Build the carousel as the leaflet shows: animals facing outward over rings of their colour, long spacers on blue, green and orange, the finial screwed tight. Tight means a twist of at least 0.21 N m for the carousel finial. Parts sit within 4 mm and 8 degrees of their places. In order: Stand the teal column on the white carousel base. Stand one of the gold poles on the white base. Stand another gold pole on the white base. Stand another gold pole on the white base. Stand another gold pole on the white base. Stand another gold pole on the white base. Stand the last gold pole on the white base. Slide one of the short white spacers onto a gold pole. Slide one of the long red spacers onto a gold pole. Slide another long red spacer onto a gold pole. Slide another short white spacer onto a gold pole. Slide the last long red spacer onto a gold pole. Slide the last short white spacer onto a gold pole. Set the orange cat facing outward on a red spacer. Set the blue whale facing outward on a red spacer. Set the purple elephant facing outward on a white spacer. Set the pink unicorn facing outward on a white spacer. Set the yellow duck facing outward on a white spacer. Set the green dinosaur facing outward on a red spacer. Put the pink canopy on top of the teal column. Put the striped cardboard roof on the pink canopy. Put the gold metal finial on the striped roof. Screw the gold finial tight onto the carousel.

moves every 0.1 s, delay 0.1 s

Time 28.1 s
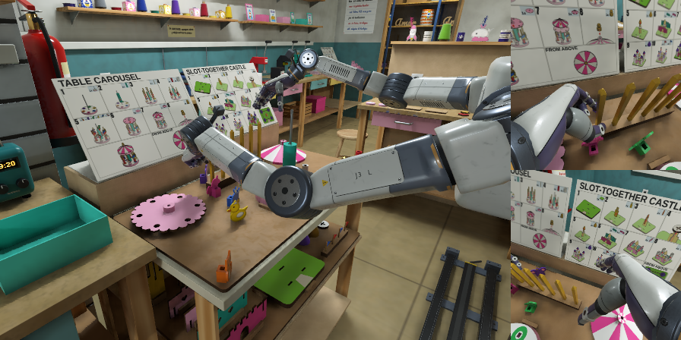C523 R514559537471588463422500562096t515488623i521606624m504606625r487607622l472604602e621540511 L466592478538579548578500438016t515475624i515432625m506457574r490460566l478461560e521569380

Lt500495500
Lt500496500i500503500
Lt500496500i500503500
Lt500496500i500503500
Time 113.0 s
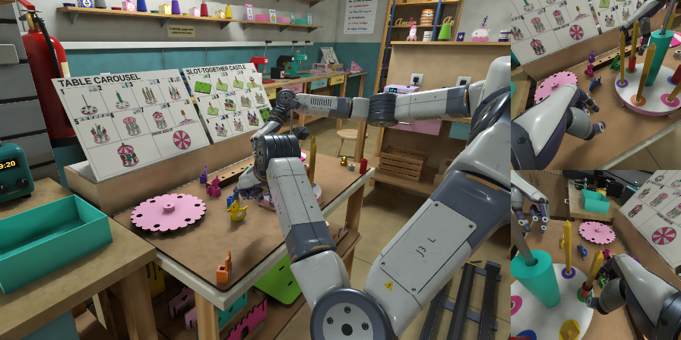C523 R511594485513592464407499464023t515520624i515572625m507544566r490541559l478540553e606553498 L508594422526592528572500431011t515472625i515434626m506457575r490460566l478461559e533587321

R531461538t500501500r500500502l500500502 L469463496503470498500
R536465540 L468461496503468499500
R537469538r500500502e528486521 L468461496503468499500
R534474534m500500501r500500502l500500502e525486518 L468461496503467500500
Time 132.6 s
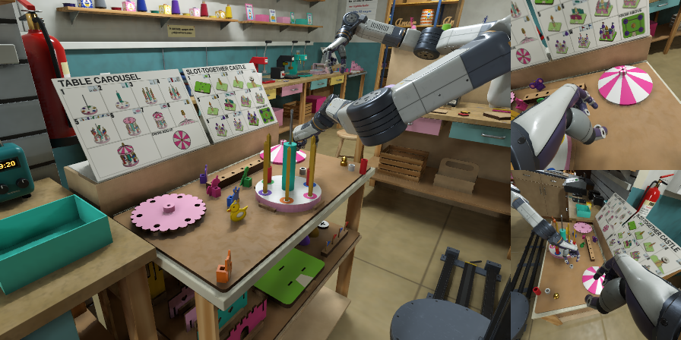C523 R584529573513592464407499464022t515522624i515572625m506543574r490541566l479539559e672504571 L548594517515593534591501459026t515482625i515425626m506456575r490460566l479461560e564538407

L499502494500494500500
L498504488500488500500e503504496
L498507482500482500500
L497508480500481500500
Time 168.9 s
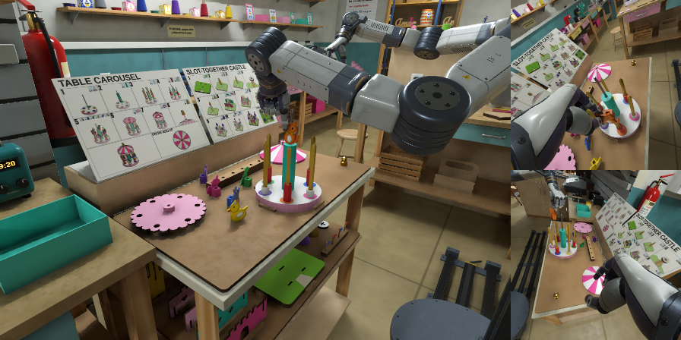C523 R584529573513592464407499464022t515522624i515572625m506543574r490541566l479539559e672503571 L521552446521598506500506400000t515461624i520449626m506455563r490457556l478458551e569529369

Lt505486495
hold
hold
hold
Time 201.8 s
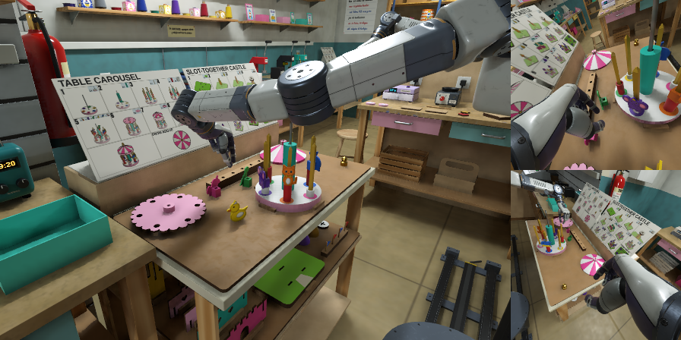C523 R612528570500592462400499498022t515522624i515572625m506543574r490541566l479539559e694503538 L484585464528596498475505403006t515469624i516438625m506456573r490459566l479461559e526524398

L472508497499466498500
L472508498500466498500
L472510497500465498500e501501480
L474511498500466498500
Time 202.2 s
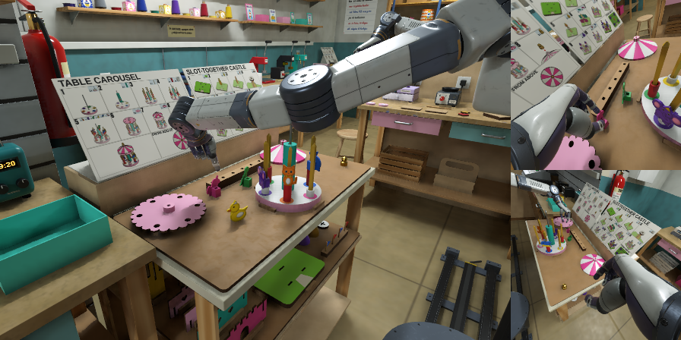C523 R612528570500592462400499498022t515522624i515572625m506543574r490541566l479539559e694503538 L471588464529595511527503404006t515469624i516438625m506456574r490460566l479461559e527526392

L476512498500467498500
L480512500501470499500
L485513500501474499500
L492514502501481500500
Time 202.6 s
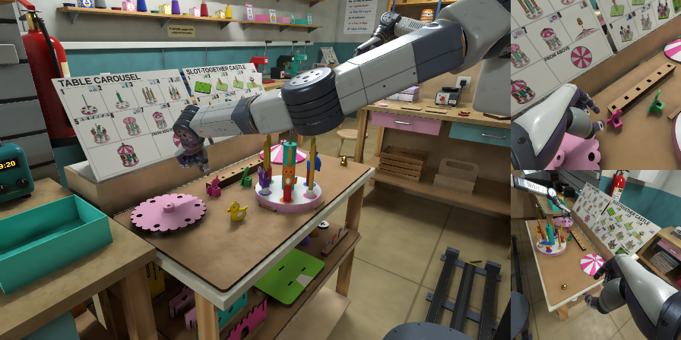C523 R612528570500592462400499498022t515522624i515572625m506543574r490541566l479539559e694504538 L462592464525594523564502423006t515469624i516438625m506456574r490460566l479461559e527526386

L498514503501488500500
L501511502500494500500
hold
hold
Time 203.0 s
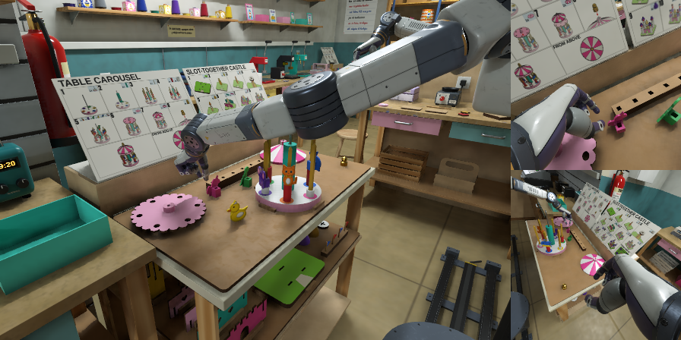C523 R612528570500592462400499498022t515522624i515572625m506543574r490541566l479539559e694504538 L461597465521594528575502434006t515469624i516438625m506456574r490460566l479461559e528528385

hold
hold
L504513503500498500500t500503500i500496500
L508526506500497500500
L510533507500497500500
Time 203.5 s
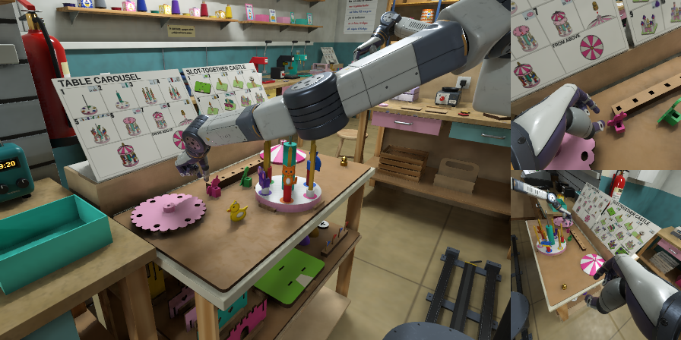C523 R612528570500592462400499498022t515522624i515572625m506543574r490541566l479539559e694504538 L462600465521594528576502435008t515470625i516437625m506456574r490460566l479461559e528528385

L507527506500497500500i499499500
L504516503
L503507502
hold
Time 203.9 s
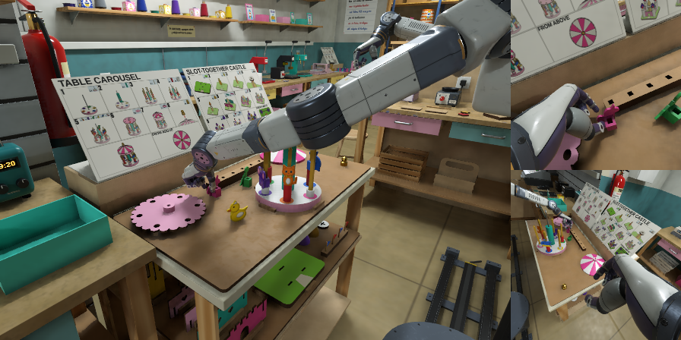C523 R612529570500592462400499498022t515522624i515572625m506543574r490541566l479539559e694504538 L464609467520594528578502437011t515471624i515435625m506456574r490460566l479461559e530533389

hold
hold
Lt500494500i501504500
hold
Li501504500
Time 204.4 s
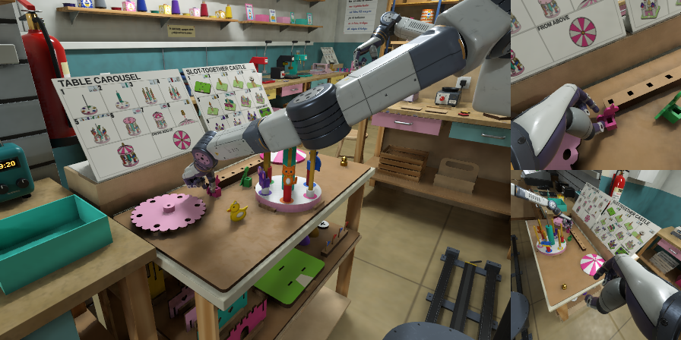C523 R612528570500592462400499498022t515522624i515572625m506543574r490541566l479539559e694504538 L464609467520594528578502437010t515471625i515436625m506456574r490460566l479461559e530533389

Lt500495500i500504500
Lt500495500i500504500
Li500504500
Lt500495500i500505500
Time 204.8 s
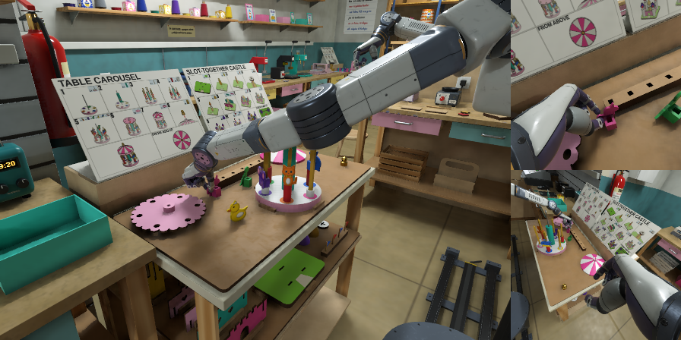C523 R612528570500592462400499498022t515522624i515572625m506543574r490541566l479539559e694504538 L464609467520594528578502437000t515463625i516442625m506456574r490460566l479461559e530533389

Lt499495500i500504500
Li501505500
Lt500496498i500504498
Lt502491496i502510496m500500498r500500498l500500498
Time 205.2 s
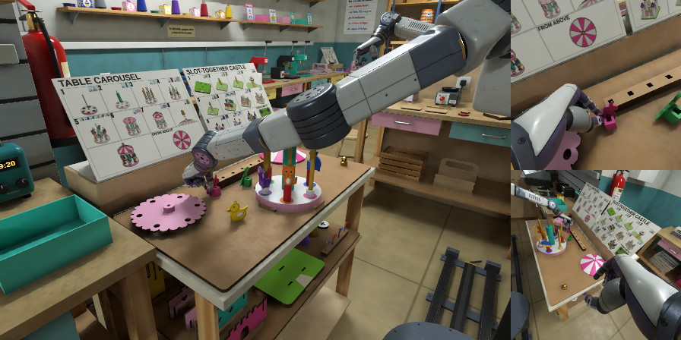C523 R612528570500592462400499498022t515522624i515572625m506543574r490541566l479539559e694504538 L464609467520594528578502437000t515460625i516444626m506456574r490460566l479461559e530533389

Lt502485494i502514494m500500497r500500497
L500498500l501500497
L500488500m500500497r500500497
L500475499500501500500m500500497r500500497l501499497e493482487
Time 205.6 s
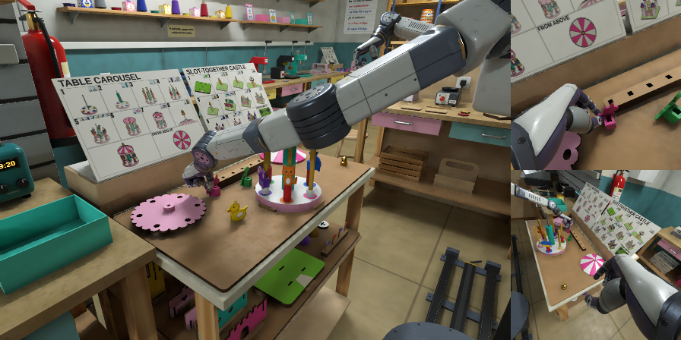C523 R612529570500592462400499498022t515522624i515572625m506543574r490541566l479539559e694504538 L464608467520594528578502437000t515459624i516445625m506456571r490460563l479461557e530533388

L502459498500508500500m500500497
L505450497500517500500m500500497r500500497l500500498
L511444494501526500500m500500497l500500498
L517441491501531499500m500500497r500499497l500500498
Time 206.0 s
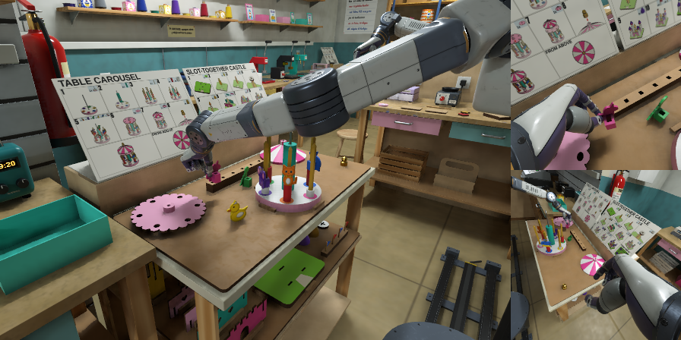C523 R612528570500592462400499498022t515522624i515572625m506543574r490541566l479539559e694503538 L465595467522594526571502430000t515459624i516445625m506456568r490460560l479460555e527526383

L521440489501534499500
L523440488500535499500t502487495m500500497r500499498l500499498
L525441487500535499500
L526441486500535498500e493480506
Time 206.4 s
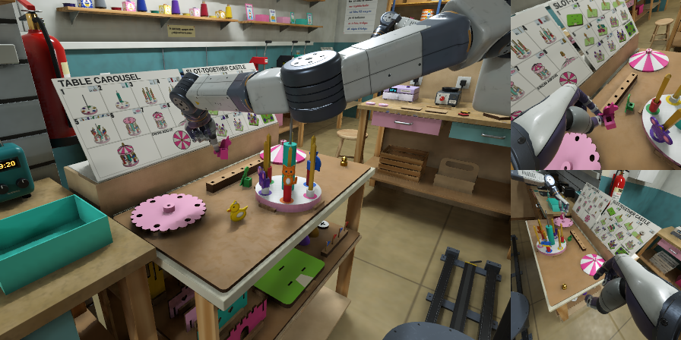C523 R612528570500592462400499498022t515522624i515572625m506543574r490541566l479539559e694503538 L474570462532594513531503405000t515459624i516445625m506456565r490459557l479460552e525519379

L527442486500535498500m500499498r499499499l500499499e493480509
L527442486500535498500
L527443486500534499500
L526446487500532499500r500498499
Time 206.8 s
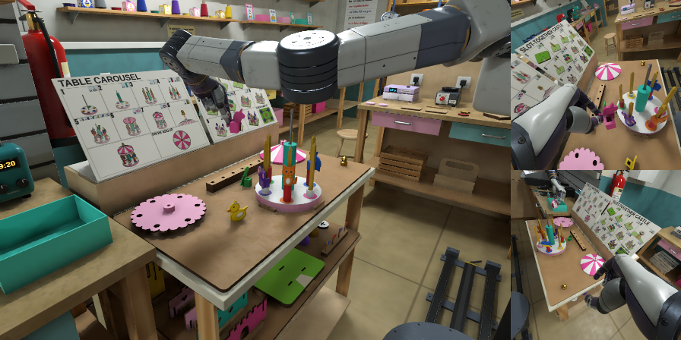C523 R612528570500592462400499498022t515522624i515572625m506543574r490541566l479539559e694503538 L484548456536593498486503401000t515459624i516445625m506455563r490458556l478459551e523511381

L524451488500530498500
L521459490499526498500
L517467492499521499500
L512476494499516499500
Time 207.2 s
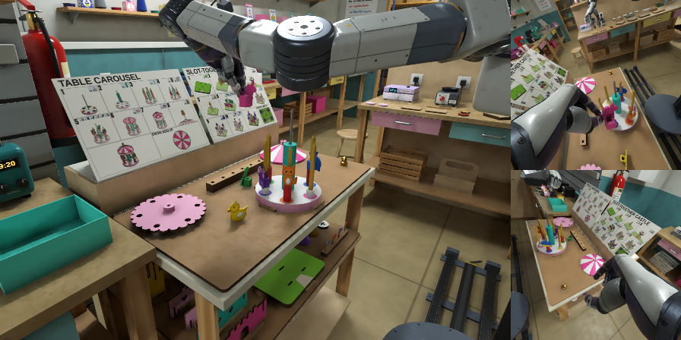C523 R612528570500592462400499498022t515522624i515572625m506543574r490541566l479539559e694503538 L493530450533593485452503413000t515459624i516445625m506455562r490457556l478458551e521506387

L507486497500510499500
hold
hold
hold
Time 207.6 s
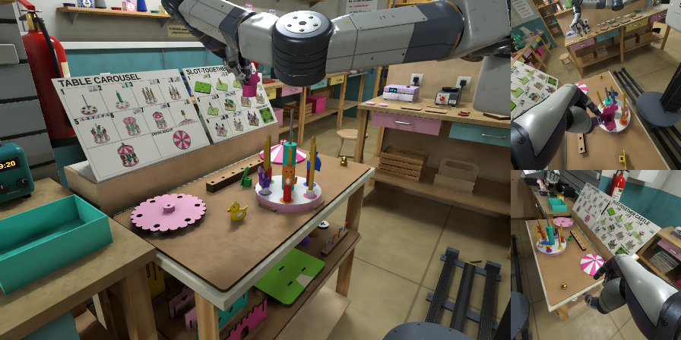C523 R612528570500592462400499498022t515522624i515572625m506543574r490541566l479539559e694503538 L495525449531593481442503419000t515459624i516445625m506455562r490457556l478458551e521505390

hold
B501496500
B505485500
B511471501
Lt503487495 B516457501
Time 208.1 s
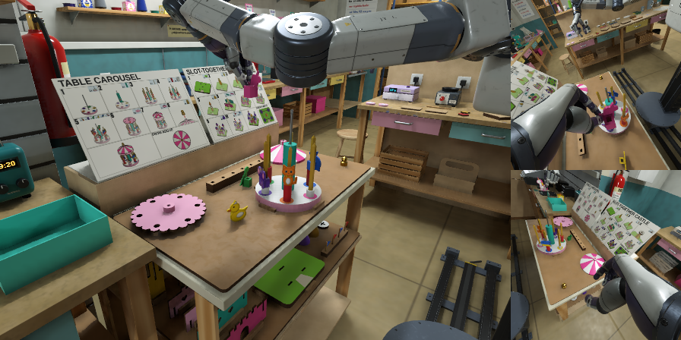C523 R613528572500593462400499498022t515522624i515572625m506543574r490541566l479539559e695503540 L497526451532593481442504419000t515459624i516445625m506455562r490457556l478458551e522505392

B518448501
B519445500
B519449500
B515458500
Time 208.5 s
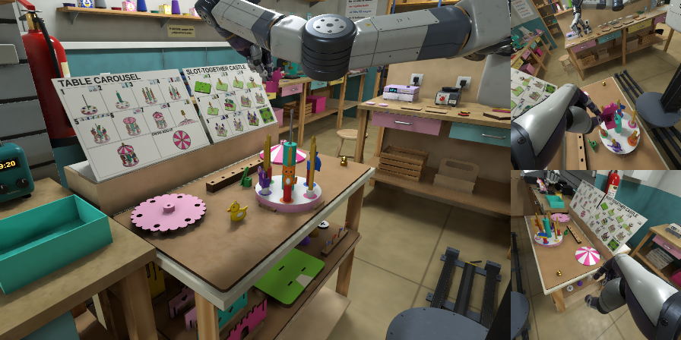C523 R626529588500592462400499498022t515522624i515572625m506543574r490541566l479539559e708503556 L510525467532593481442503419000t515459624i516445625m506455562r490457556l478458551e535505408

B510471501
B505488501
hold
hold
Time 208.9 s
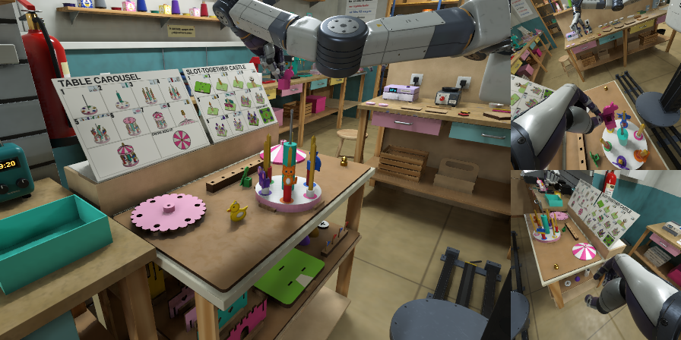C523 R635529600500592461400499498022t515522624i515572625m506543574r490541566l479539559e717503567 L519525478531593480442502419000t515459624i516445625m506455562r490457556l478458551e544505419

hold
hold
hold
hold
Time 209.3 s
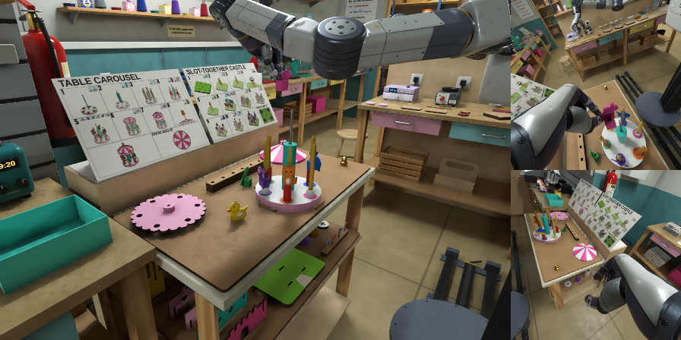C523 R633528598500593462400499497022t515522624i515572625m506543574r490541566l479539559e716503567 L517526476532593481442503418000t515459624i516445625m506455562r490457556l478458551e544505418

hold
hold
hold
hold
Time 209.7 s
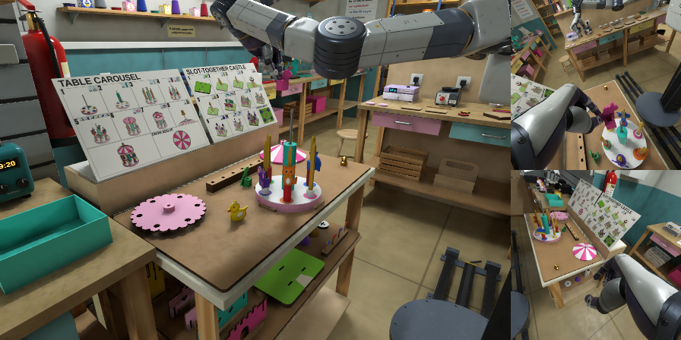C523 R634528598500592462400499498022t515522624i515572625m506543574r490541566l479539559e716503567 L518526477532593481442503419000t515459624i516445625m506455562r490457556l478458551e544505418

L506503499500506500500e500496497
L511507496500513500500e499492496
L518512491500522500500e498484493
L523515488500528500500e498482493
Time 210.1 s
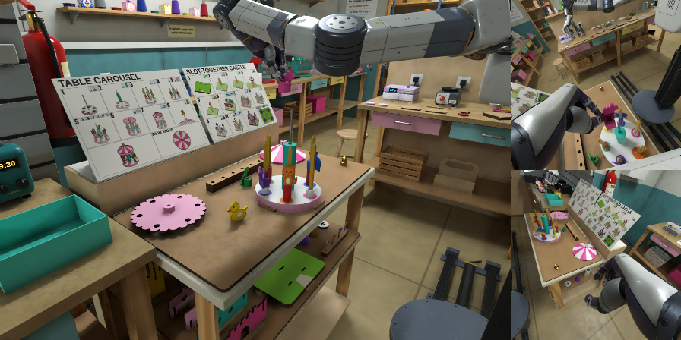C523 R634529598500592462400499498022t515522624i515572625m506543574r490541566l479539559e716503567 L520527476529593477434503425000t515459624i516445625m506455562r490457556l478458551e544503417

L529518486499533500500e499480492
L532520485499535499500e500481492
L532522484499535499500e500484493
L532523484500535499500e500489495
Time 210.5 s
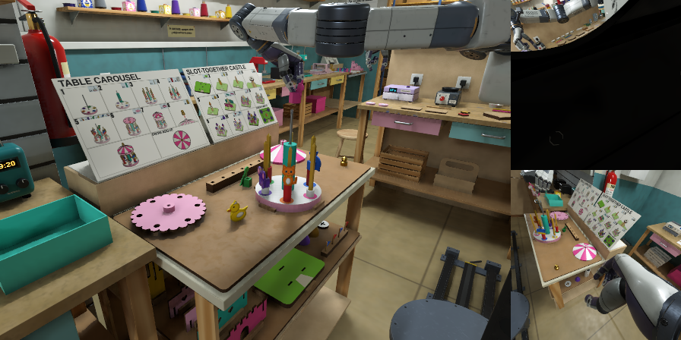C523 R634528598500592462400499497022t515522624i515572625m506543574r490541566l479539559e716503567 L529533471519593468411502455000t515459624i516445625m506455562r490457556l478458551e543496414

Re501499500 L531524485500535500500e500493497
L530524485499535500500e499496499
L529526485499535500500
L527526486499534500500
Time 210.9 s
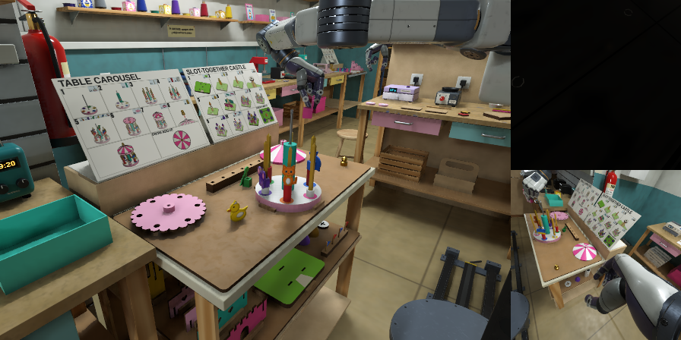C523 R634529598500592462400499497022t515522624i515572625m506543574r490541566l479539559e716503567 L541542465502593462400502500000t515459624i516445625m506455562r490457556l478458551e543493412

L522526489500531500500
L516524492500527500500
L510522495500521500500
L506518497499514500500e499502508
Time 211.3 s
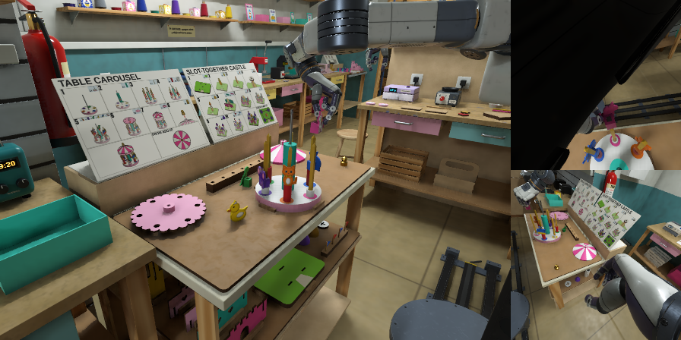C523 R634528598500592462400499497022t515522624i515572625m506543574r490541566l479539559e716503567 L549552460486592464409502541000t515459624i516445625m506455562r490457556l478458551e543495413

L502511499500507500500
L500504500500503500500
hold
hold
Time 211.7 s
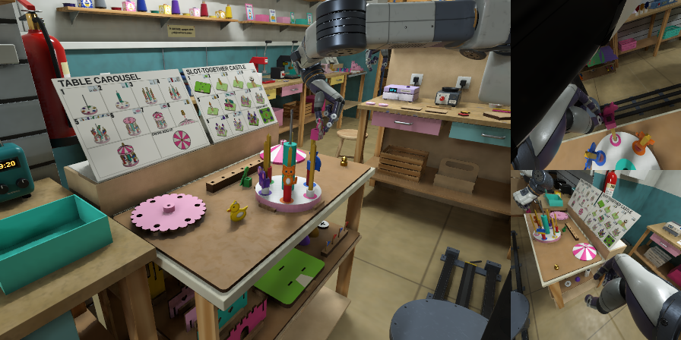C523 R634529598500592462400499498022t515522624i515572625m506543574r490541566l479539559e716503567 L550557459481592466415502553000t515459624i516445625m506455562r490457556l478458551e543496415

hold
L500501500500500499500
L499504501501499498500
L499506501502499497500
L498506501503499497500
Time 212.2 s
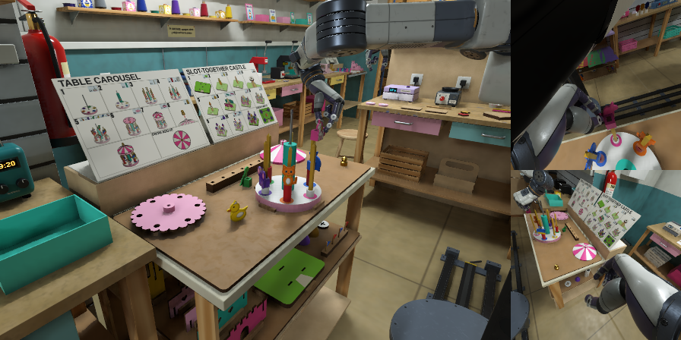C523 R634528598500592462400499498022t515522624i515572625m506543574r490541566l479539559e716503567 L550558460483593466415503553000t515459624i516445625m506455562r490457556l478458551e543496415

L498506500502500497500
L499506500
L500506500
L500506501
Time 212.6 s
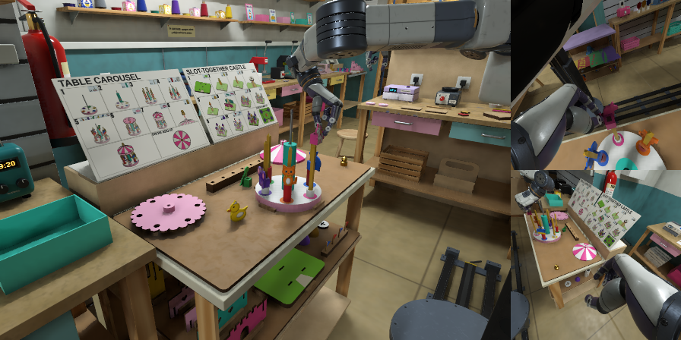C523 R634528598500592462400499498022t515522624i515572625m506543574r490541566l479539559e716503567 L549560460486594468415505552000t515459624i516445625m506455562r490457556l478458551e543497414

L500506500
L500507500
L500507500
L500507500
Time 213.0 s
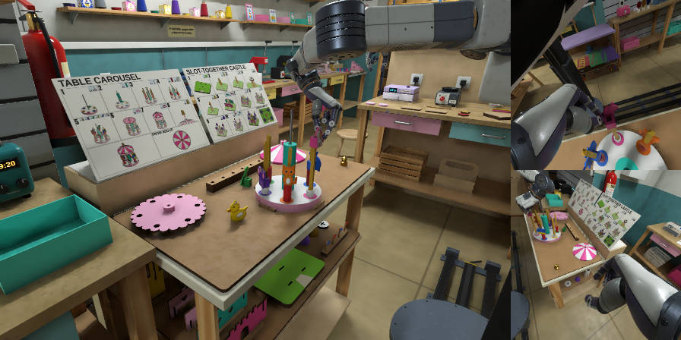C523 R634528598500592462400499498022t515522624i515572625m506543574r490541566l479539559e716503567 L549563460486594468415505552000t515459624i516445625m506455562r490457556l478458551e543497415

L500506500
L500506500
L500506500
L500507500
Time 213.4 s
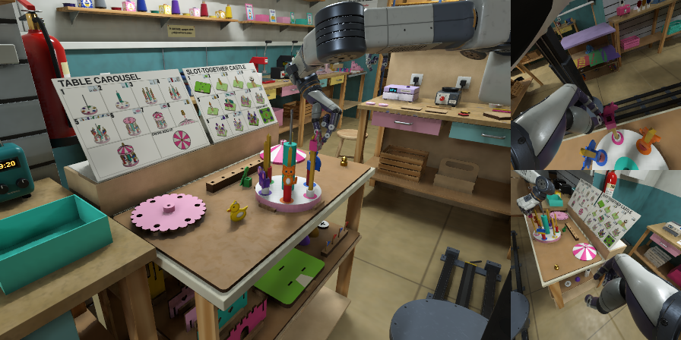C523 R634528598500592462400499498022t515522624i515572625m506543574r490541566l479539559e716503567 L549565460486594468415505552000t515459624i516445625m506455562r490457556l478458551e543498416

L500506500
L500506500
L500505500
hold
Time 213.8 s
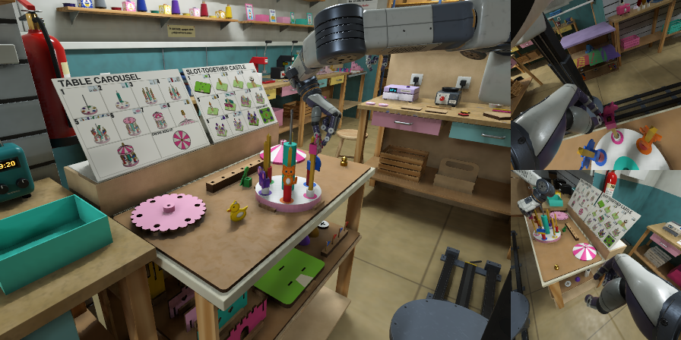C523 R634528598500592462400499498022t515522624i515572625m506543574r490541566l479539559e716503567 L549568460486594468415505552000t515459624i516445625m506455562r490457556l478458551e543499416

hold
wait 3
L501510500500499500500
L501521500499499501500
L500529500
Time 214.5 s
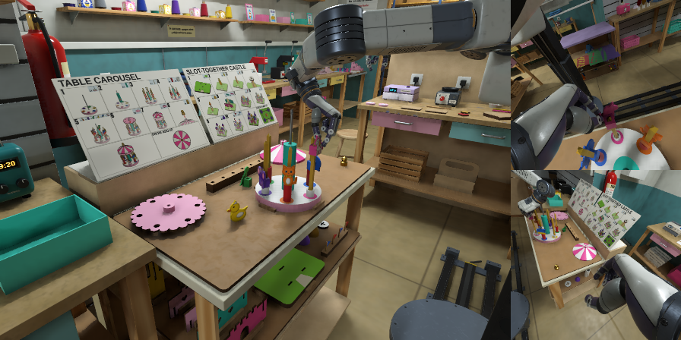C523 R634528598500592462400499498022t515522624i515572625m506543574r490541566l479539559e716503567 L550569460486594468415505552000t515459624i516445625m506455562r490457556l478458551e543500416

L499529501
L500525501e500505509
L501519500e500503507
L500510500
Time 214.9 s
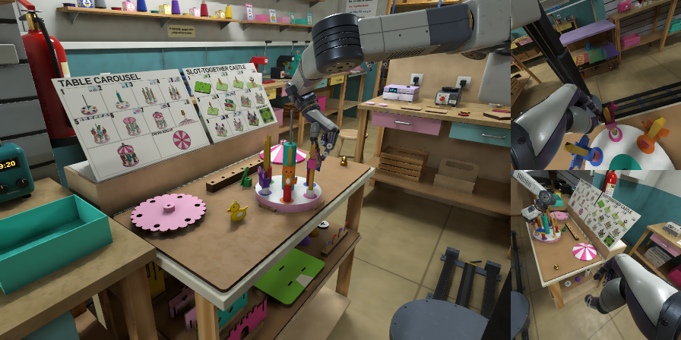C523 R634529598500592462400499498022t515522624i515572625m506543574r490541566l479539559e716503567 L550580460486593467415505552000t515459624i516445625m506455562r490457556l478458551e543503420

hold
hold
L500500500
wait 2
L500500500501499499500t502493498i501507498
Lt500499500i500501500
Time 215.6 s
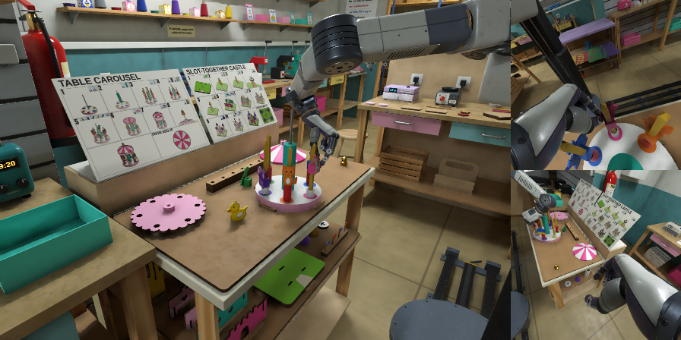C523 R634528598500592462400499498022t515522624i515572625m506543574r490541566l479539559e716503567 L550583460485593467415505552000t515459624i516445625m506455562r490457556l478458551e543504421

Lt500502500i500498500
L500498501499500500500t500504500i500496500
L502490503t500508499i499493499m500500502r500501502l500501501
L504479508500499501500t500508500i499493500m500503504r500504504l501502505
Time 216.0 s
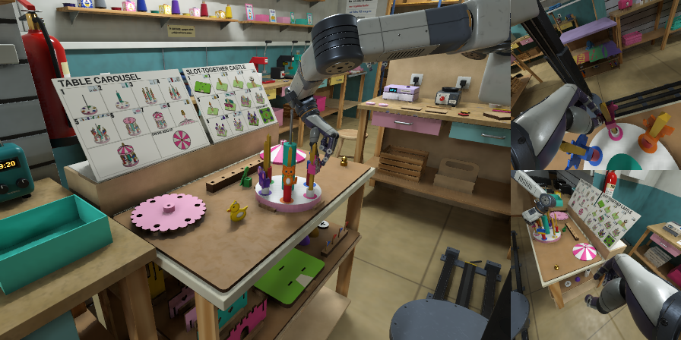C523 R634528598500592462400499498022t515522624i515572625m506543574r490541566l479539559e716503567 L550583460486594468414505551000t515461625i516444626m506455562r490457556l478458551e543504421

L506465513501492501500t500505500i499497500m500501505r500501505l500501504
L508455516501485501500m500501507r500501503l501502504
L511447519501479501500m500500506r500499505l500501505
L513443521501476501500m500499504
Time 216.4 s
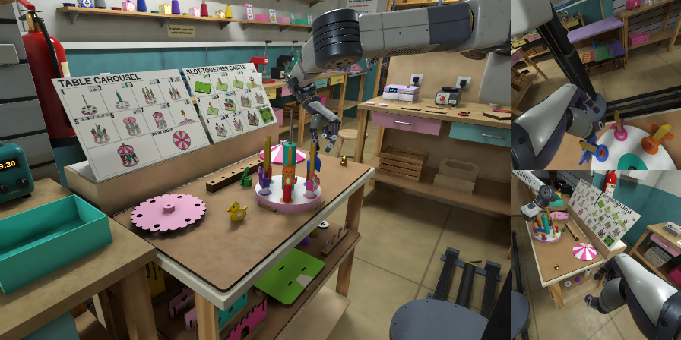C523 R634529598500592462400499498022t515522624i515572625m506543574r490541566l479539559e716503567 L552571464488594467410504543006t515468624i515437625m506456567r490459560l478460555e543501419

L514442523501475502500m500500502l500499503e499482495
L514441523500475502500m500500502r500500502l501500501e500481495
L515442522500479501500m500500502e500484499
L514446520500484500500m500500502r500501501e500486503
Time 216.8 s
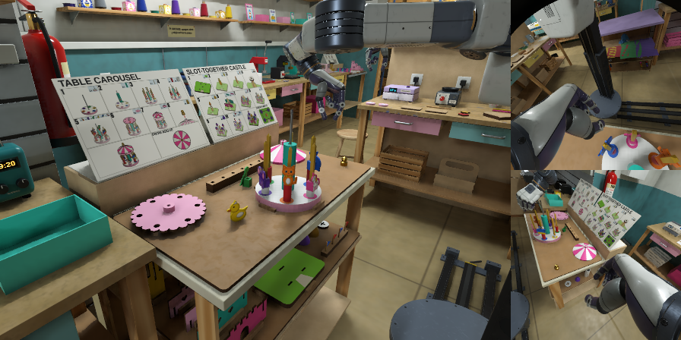C523 R634529598500592462400499498022t515522624i515572625m506543574r490541566l479539559e716503567 L557549473496594466401501512006t515468624i515438625m506456572r490459564l478461559e543494417

L513453518500491500500r500501501e500486507
L511459516
L509467513
L507475510500500500500
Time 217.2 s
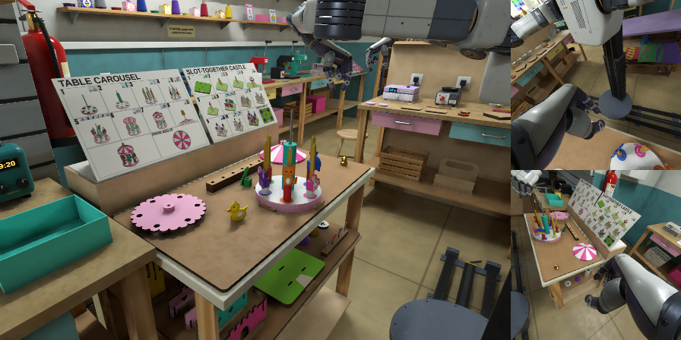C523 R634529598500592462400499497022t515522624i515572625m506543574r490541566l479539559e716503567 L563530480501594466400500497006t515468624i515438625m507457574r490460566l479461559e543489419

L504486506
hold
L500499500
hold
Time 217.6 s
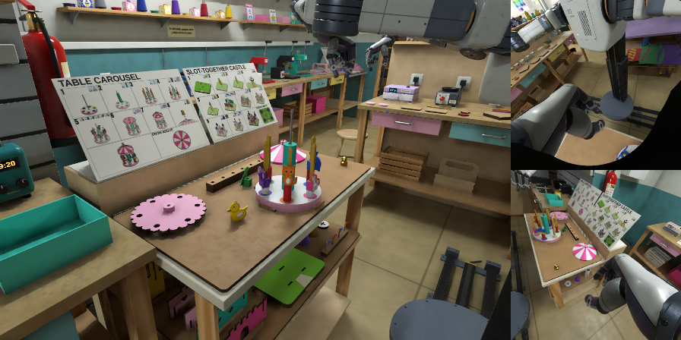C523 R634528598500592462400499498022t515522624i515572625m506543574r490541566l479539559e716503567 L565523482501594466400500497006t515468624i515438625m507457574r490460566l479461559e543487422

hold
hold
B499502502
B497507507
B494516516
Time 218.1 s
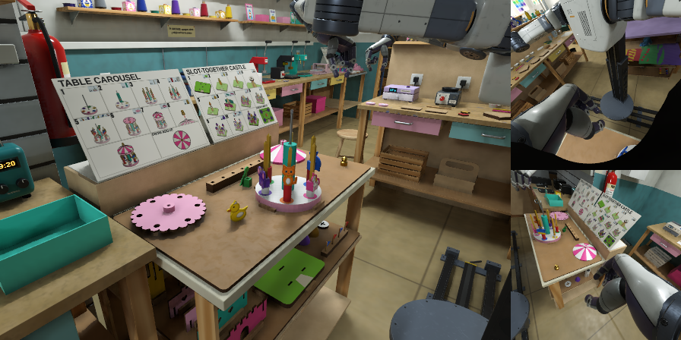C523 R633529598500592462400499497022t515522624i515572625m506543574r490541566l479539559e716503567 L564523482501594466400500497006t515468624i515438625m507457574r490460566l479461559e543487422

B491525525
B489534533
B487542540
B486550547
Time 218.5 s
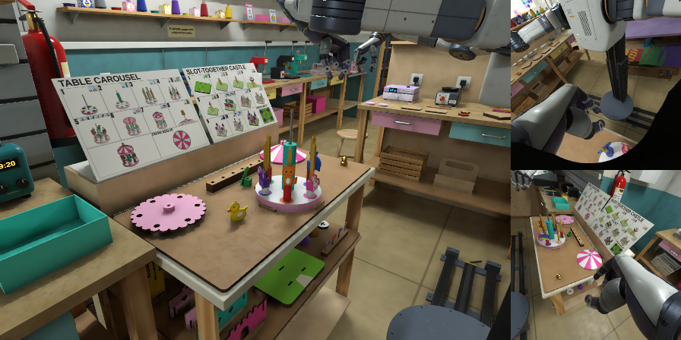C523 R614529585503592462401499490022t515522624i515572625m506543574r490541566l479539559e702503561 L554523464503594466401500489006t515468624i515438625m507457574r490460566l479461559e538487405

B486555552
B486562558
B488567561
B491571564
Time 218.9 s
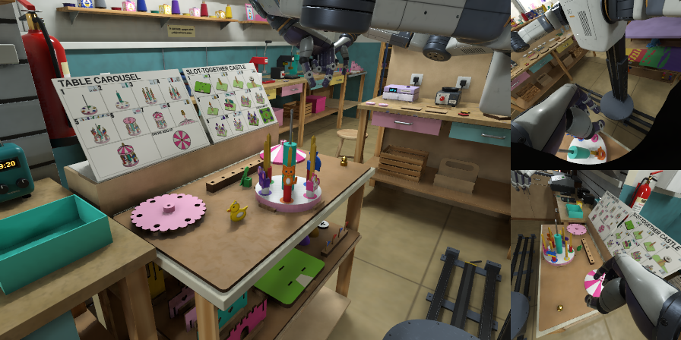C523 R582529559508592462403499477022t515522624i515572625m506543574r490541566l479539559e668503545 L538523431508594467403500477006t515468624i515438625m507457574r490460566l479461559e529487367

B494572564
B497573565
B500572564
B503568562
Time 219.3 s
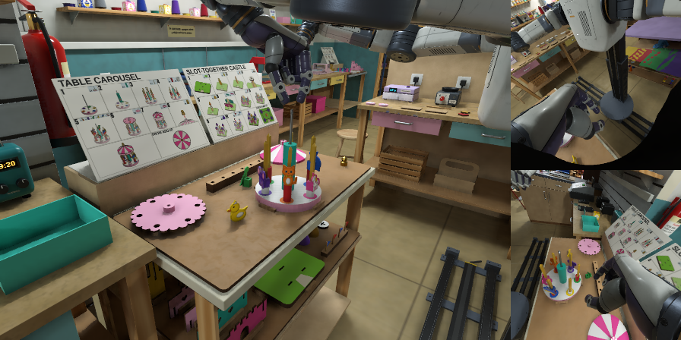C523 R531529511516592465410499457022t515522624i515572625m506543574r490541566l479539559e625503520 L515523377515594470410500457006t515468624i515438625m507457574r490460566l479461559e521487319

B507564559
B509559555
B509552548
B510545542
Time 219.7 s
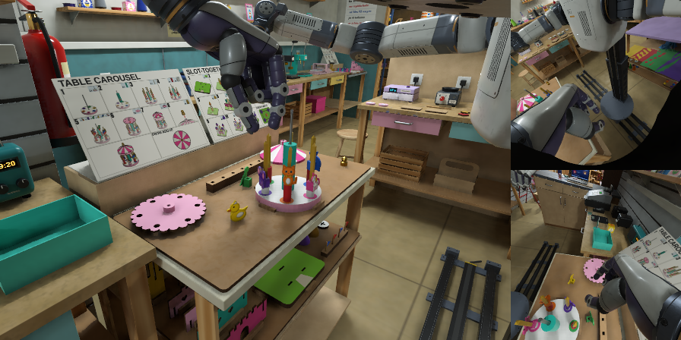C523 R499528475521592468417499444022t515522624i515572625m506543574r490541566l479539559e586503494 L503523340519594472417500444006t515468624i515438625m507457574r490460566l479461559e518487278

B510537535
B508528527
B506519519
B504510511
